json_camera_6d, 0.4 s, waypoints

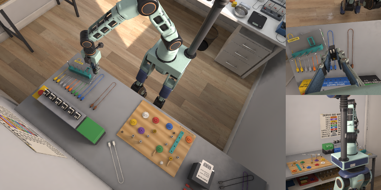R -314 -174 1119, -10 39 91, 91 41 -7, 19. Base. Camera 1173, 11 -40 -91
{"arm": {"position": [-0.314, -0.174, 1.119], "rotation": [0.405, -0.823, 0.399, 0.909, 0.411, -0.075], "gripper": 0.019}, "base": [0.000, 0.000, 0.000]}

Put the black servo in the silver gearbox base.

{"arm": {"position": [-0.396, -0.246, 1.147], "rotation": [0.381, -0.831, 0.405, 0.918, 0.394, -0.056], "gripper": 0.010}, "base": [0.000, 0.000, 0.000]}
